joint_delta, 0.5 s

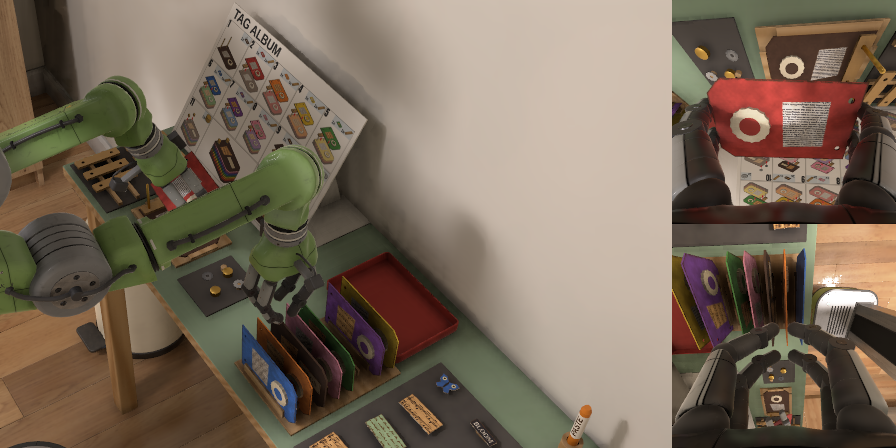R joints 2 -23 85 40 134 129 -52, 480 -213 165, -3 1 -100, -100 -6 2, 8, tips 18 -12 146, 18 12 147, -18 12 146, -18 -12 146. L joints -13 -15 19 105 27 -99 -47, 494 115 113, 46 -4 -89, 2 100 -4, 126, tips 18 83 141, 18 -82 142, -18 -83 141, -18 84 141. Torso joints 793. Base. Camera -11 -1001 1239, 43 58 -70, 84 -53 8

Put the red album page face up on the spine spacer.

R544492442526549414502500i500500500m500500500r500500500 L555634522343696194647500t500496502i500509504m500507503r500490505 B500500500
